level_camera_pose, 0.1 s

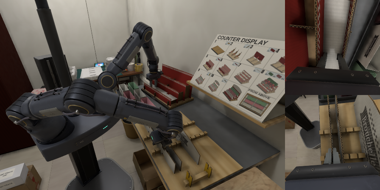R 59 534 508, -17 88 44, 93 0 37, 3. L 73 519 1106, 0 100 0, -85 0 -52, 35. Base. Camera 585, -2 47 88, 100 4 0
R515633377483588544593500537003 L518630527500600500415500448035 B500500500

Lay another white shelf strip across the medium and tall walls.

R515631377483588544593500537000 L518628527500600500415500448046
